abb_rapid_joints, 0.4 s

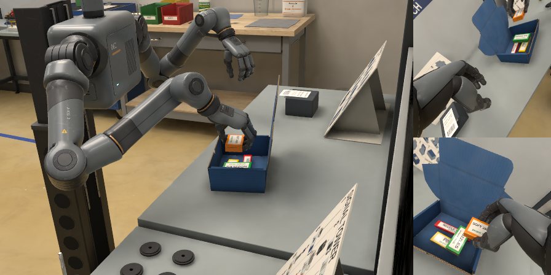R joints 9 49 -24 138 35 -75 57, 485 -128 956, -3 34 -94, 100 6 -1, 42, tips 17 17 123, 26 75 125, 6 76 125, -15 76 121. L joints -4 39 20 142 65 -98 -6, 422 302 1011, 0 0 -100, -82 57 0, 34, tips 17 -22 123, 26 -72 125, 6 -72 124, -15 -71 121. Torso joints 654. Base. Camera 680 -1263 1477, -22 89 -41, 98 21 -5
T_ROB_R: MoveAbsJ [9.3,48.6,-24.0,138.0,34.9,-75.1,57.5], vmax, fine, tool0;
T_ROB_R: g_MoveTo 41.6;
T_ROB_R: Set_thumb [16.7,17.4,123.5];
T_ROB_R: Set_index [26.1,75.4,124.8];
T_ROB_R: Set_middle [5.6,75.6,124.8];
T_ROB_R: Set_ring [-15.1,75.5,121.0];
T_ROB_L: MoveAbsJ [-3.7,39.1,20.3,141.9,65.2,-98.3,-5.7], vmax, fine, tool0;
T_ROB_L: g_MoveTo 33.7;
T_ROB_L: Set_thumb [16.6,-21.7,123.4];
T_ROB_L: Set_index [25.8,-71.8,124.7];
T_ROB_L: Set_middle [5.6,-71.9,124.5];
T_ROB_L: Set_ring [-14.8,-71.4,120.8];
Set_torso [653.8];
Set_base [0.0,0.0,0.0];

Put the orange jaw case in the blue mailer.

T_ROB_R: MoveAbsJ [20.1,36.4,-42.8,133.2,19.0,-81.3,68.9], vmax, fine, tool0;
T_ROB_R: g_MoveTo 26.9;
T_ROB_R: Set_thumb [20.4,56.1,110.4];
T_ROB_R: Set_index [24.1,52.5,118.8];
T_ROB_R: Set_middle [5.6,61.8,120.8];
T_ROB_R: Set_ring [-15.1,70.0,120.1];
T_ROB_L: MoveAbsJ [-3.7,39.0,20.4,141.9,65.3,-98.3,-5.8], vmax, fine, tool0;
T_ROB_L: Set_thumb [16.6,-21.2,123.6];
T_ROB_L: Set_index [25.7,-71.8,124.7];
T_ROB_L: Set_middle [5.6,-72.3,123.8];
T_ROB_L: Set_ring [-14.8,-70.9,120.8];
